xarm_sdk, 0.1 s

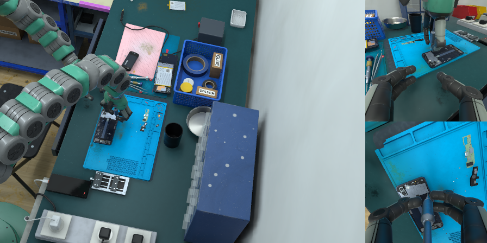R 665 166 40, 0 0 -100, 72 -69 0, 13, tips 0 -16 129, 12 15 130, -12 15 130. L 611 279 51, 47 -72 -52, -84 -54 0, 40, tips 0 29 145, 12 -28 146, -12 -28 147. Camera 455 -762 1531, 26 48 -84, 95 -29 13
right.set_servo_cartesian([664.6, 165.8, 39.6, 180.0, 0.1, 46.3])
right.set_gripper_position(90)
right.move_thumb(0.0, -15.7, 129.4)
right.move_index(11.5, 14.6, 130.4)
right.move_middle(-11.5, 15.0, 130.5)
left.set_servo_cartesian([610.8, 279.4, 51.3, -179.6, -59.0, -57.5])
left.set_gripper_position(268)
left.move_thumb(0.0, 29.0, 145.1)
left.move_index(11.5, -27.9, 146.5)
left.move_middle(-11.5, -27.9, 146.6)

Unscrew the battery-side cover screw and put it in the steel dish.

right.set_servo_cartesian([666.5, 166.8, 35.5, 179.7, 0.2, 27.8])
right.set_gripper_position(89)
right.move_thumb(0.0, -15.8, 129.5)
right.move_index(11.5, 14.5, 130.4)
right.move_middle(-11.5, 15.3, 130.5)
left.set_servo_cartesian([610.9, 279.4, 51.2, -179.6, -59.0, -57.5])
left.set_gripper_position(270)
left.move_thumb(0.0, 29.1, 145.1)
left.move_index(11.5, -28.0, 146.4)
left.move_middle(-11.5, -28.0, 146.5)
